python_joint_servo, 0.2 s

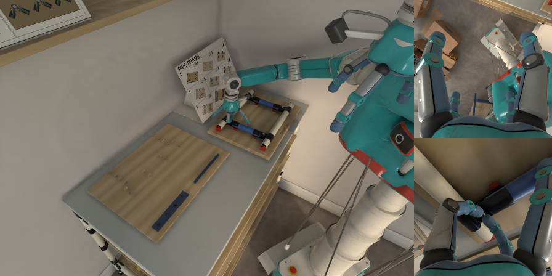R joints -15 60 14 90 65 -89 -53, 252 -626 848, -3 6 -100, 75 66 2, 4, tips 0 -9 112, 89 0 114, 0 8 110, -91 0 113. L joints 132 18 -76 41 -57 115 -31, 417 -17 1390, 0 0 -100, 0 -100 0, 126, tips 0 73 123, 73 0 123, 0 -73 123, -73 0 123. Torso joints 523. Base. Camera 770 129 1616, -33 -64 -70, -89 45 0
right.servo_j([-0.267, 1.044, 0.241, 1.564, 1.126, -1.559, -0.932])
right.gripper.move(0.004)
right.move_thumb(0.000, -0.009, 0.112)
right.move_index(0.089, 0.000, 0.114)
right.move_middle(0.000, 0.008, 0.110)
right.move_ring(-0.091, 0.000, 0.113)
left.servo_j([2.305, 0.322, -1.326, 0.718, -0.990, 2.004, -0.537])
left.gripper.move(0.126)
left.move_thumb(0.000, 0.073, 0.123)
left.move_index(0.073, 0.000, 0.123)
left.move_middle(0.000, -0.073, 0.123)
left.move_ring(-0.073, 0.000, 0.123)
torso.move(0.523)
base.move(0.000, 0.000, 0.000)

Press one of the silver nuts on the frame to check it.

right.servo_j([-0.266, 1.044, 0.239, 1.562, 1.126, -1.559, -0.932])
right.gripper.move(0.012)
right.move_thumb(0.000, -0.014, 0.112)
right.move_index(0.090, 0.000, 0.113)
right.move_middle(0.000, 0.013, 0.111)
right.move_ring(-0.092, 0.000, 0.113)
